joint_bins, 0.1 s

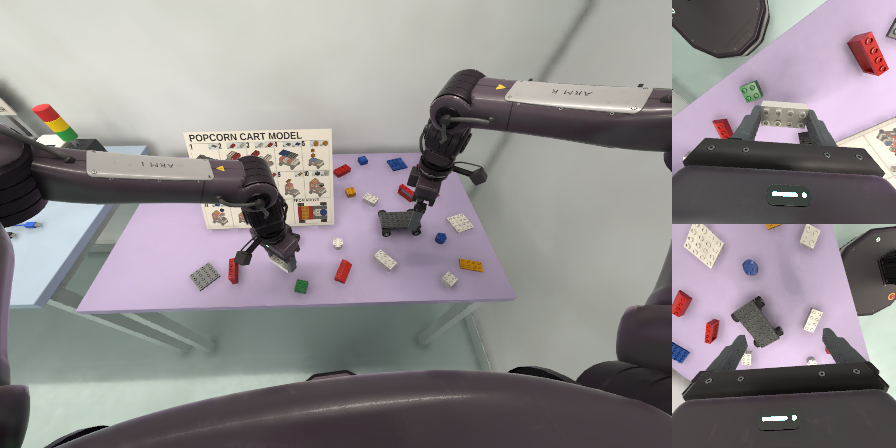R joints 112 45 -120 94 -75 14 76, 517 -267 184, 0 0 -100, -87 49 0, 110. L joints 101 23 -122 99 -61 5 122, 462 97 86, 0 -1 -100, 67 75 0, 63. Torso joints 722. Base. Camera 130 -9 665, 60 -7 -80, -11 -99 0

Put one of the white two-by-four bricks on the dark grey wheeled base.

128 128 128 128 128 128 128 255 128 119 132 134 125 127 127 116 128 128 128 128
